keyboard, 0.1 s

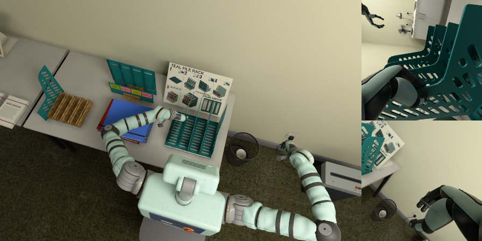R 568 1138 391, 0 100 0, 27 0 96, 27, tips 12 20 105, 18 59 105, 3 59 105. L 86 1340 668, 28 81 51, -94 13 31, 0, tips 8 -33 103, 17 -41 105, 4 -44 107. Base. Camera 1523, 5 90 43, 100 -5 0

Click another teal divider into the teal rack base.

L> a1 r2 s2 k1
